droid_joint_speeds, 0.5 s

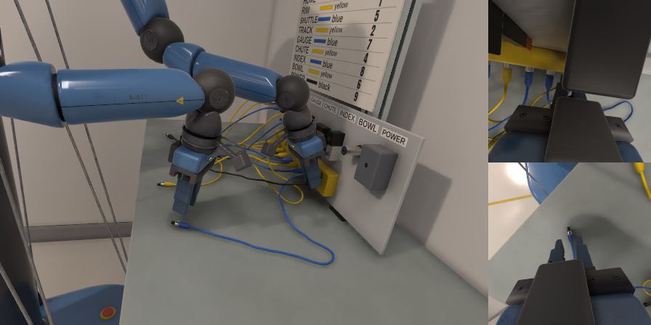R joints -22 -3 98 6 -103 -141, 355 -79 60, -17 5 -98, 27 96 0, 25. L joints -21 25 60 -16 -64 39, 639 62 70, 42 10 -90, 24 -97 0, 13. Torso joints 789. Base. Camera 429 -582 362, 6 92 -38, 99 -1 12

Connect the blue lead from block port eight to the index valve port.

[0.00, 0.01, -0.01, 0.00, 0.00, 0.00, 0.73, 0.00, 0.01, -0.02, 0.00, 0.00, 0.00, 0.73, 0.000, -0.001, 0.000, -0.001]
